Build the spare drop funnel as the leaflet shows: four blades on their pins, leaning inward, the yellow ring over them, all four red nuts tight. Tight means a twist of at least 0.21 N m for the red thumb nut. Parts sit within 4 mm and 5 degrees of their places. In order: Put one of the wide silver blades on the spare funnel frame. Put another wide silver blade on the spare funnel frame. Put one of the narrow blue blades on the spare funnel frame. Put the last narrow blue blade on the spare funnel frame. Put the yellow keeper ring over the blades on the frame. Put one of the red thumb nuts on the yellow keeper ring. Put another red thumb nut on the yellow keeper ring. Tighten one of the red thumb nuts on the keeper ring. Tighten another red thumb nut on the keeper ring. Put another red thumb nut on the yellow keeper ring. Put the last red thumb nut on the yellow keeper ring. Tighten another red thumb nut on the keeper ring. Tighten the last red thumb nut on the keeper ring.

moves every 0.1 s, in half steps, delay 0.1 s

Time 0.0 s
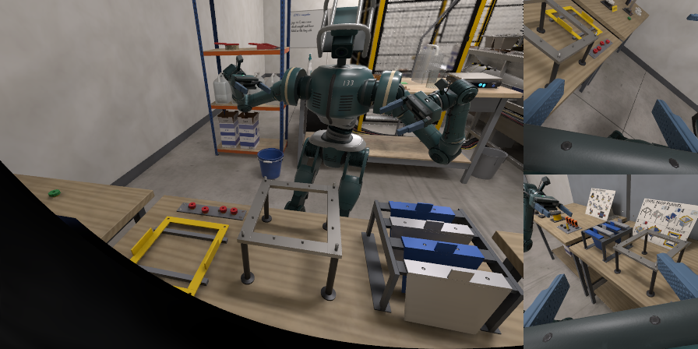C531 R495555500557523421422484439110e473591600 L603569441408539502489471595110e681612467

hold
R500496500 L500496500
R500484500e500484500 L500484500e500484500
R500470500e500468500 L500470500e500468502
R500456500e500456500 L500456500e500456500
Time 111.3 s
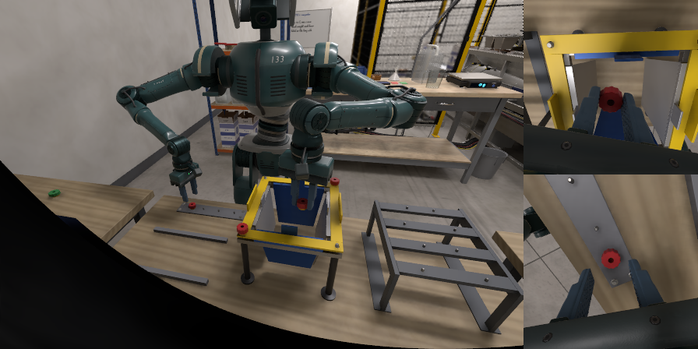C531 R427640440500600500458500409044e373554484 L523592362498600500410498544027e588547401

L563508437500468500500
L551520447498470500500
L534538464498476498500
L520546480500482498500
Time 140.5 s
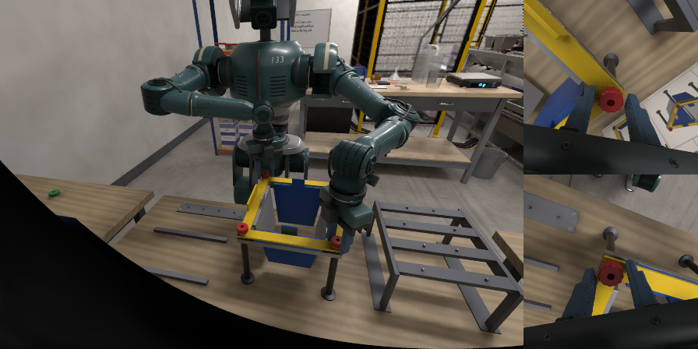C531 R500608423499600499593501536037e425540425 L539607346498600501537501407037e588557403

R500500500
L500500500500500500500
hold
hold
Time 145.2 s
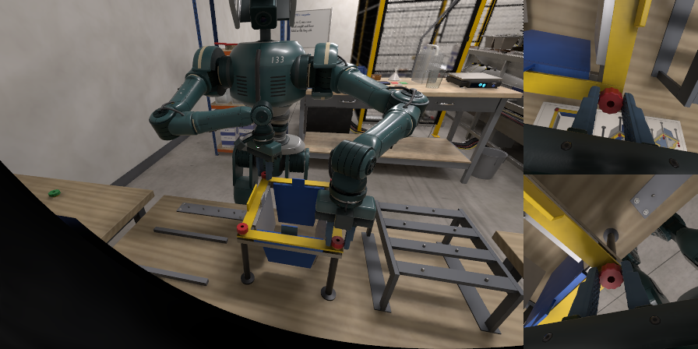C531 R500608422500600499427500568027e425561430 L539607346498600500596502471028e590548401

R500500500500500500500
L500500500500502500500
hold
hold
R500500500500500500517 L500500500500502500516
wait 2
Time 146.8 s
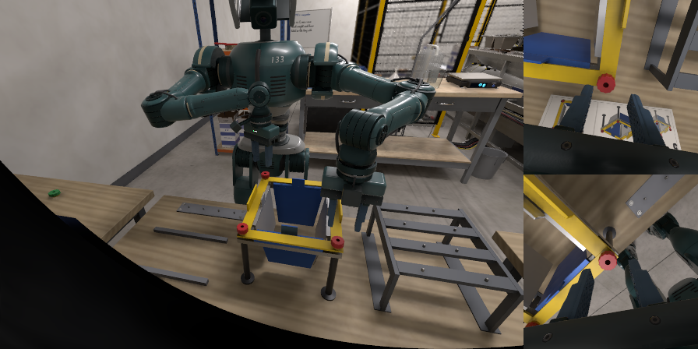C531 R496591423499600499427500568044e421545427 L544589347498600500595502469044e594541403

R428446517e432448523 L580448517
R424456517e428448531 L580458517
R436466515 L570468515
R452474511 L552476511
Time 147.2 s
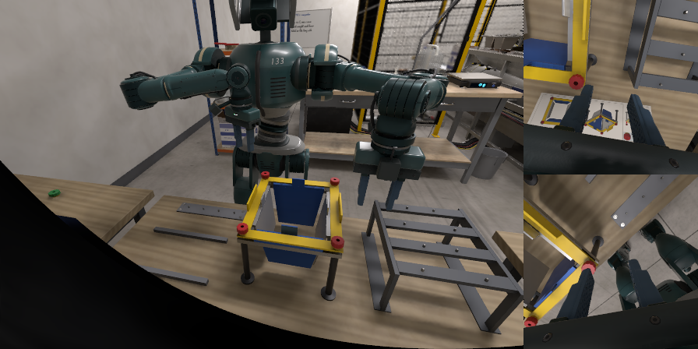C531 R482581427500600499427500569044e406536433 L560580350498600500595502469044e605538409

R472488506 L528488506
hold
L500500498
L500500498
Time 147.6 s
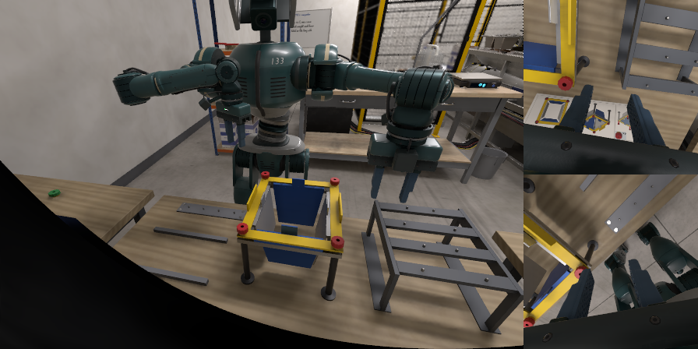C531 R478580428500600500427500569044e403535435 L563578351498600500595502469044e607537411

hold
hold
hold
hold
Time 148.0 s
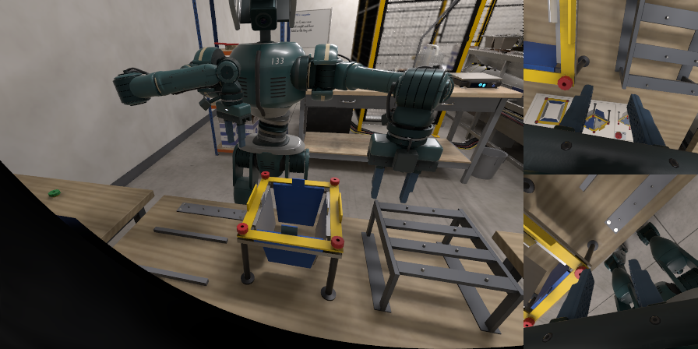C531 R478580428499600500427500569044e403535435 L563578350498600500595502469044e607537411

hold
hold
hold
hold
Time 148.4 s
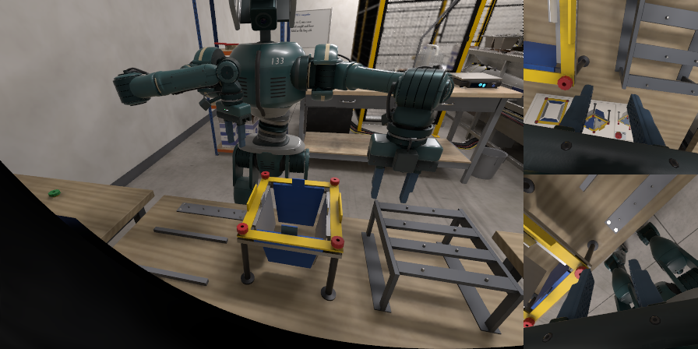C531 R478580428499600500427500569044e403535435 L563578350498600500595502469044e607537411

done
